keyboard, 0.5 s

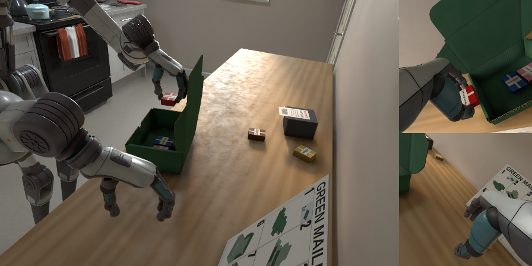R -100 463 432, 6 100 1, 100 -6 3, 78, tips 21 9 153, 30 107 155, 5 107 155. L -77 440 962, 4 100 -2, -98 4 18, 45, tips 21 -23 153, 29 -88 154, 5 -88 154. Base. Camera 1416, 4 52 85, 100 -7 0

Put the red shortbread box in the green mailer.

R> d26 f16 s81 q3 L> d8 f16 s75 x15
